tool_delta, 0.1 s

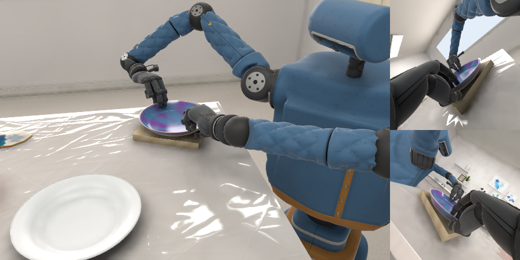R -117 455 991, 31 81 -50, 43 -59 -69, 15, tips 17 33 123, 25 64 125, 6 65 125, -13 40 66. L -1 455 809, -34 80 49, 46 59 -66, 15, tips 17 -33 123, 25 -65 125, 6 -65 124, -13 -40 66. Camera 499, 0 49 87, 100 0 0

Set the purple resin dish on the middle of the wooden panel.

R499498498501500500518t499483503i500501500m500501500r500500500 L500503498499500500518t499517502i500499500m500499500r500499499
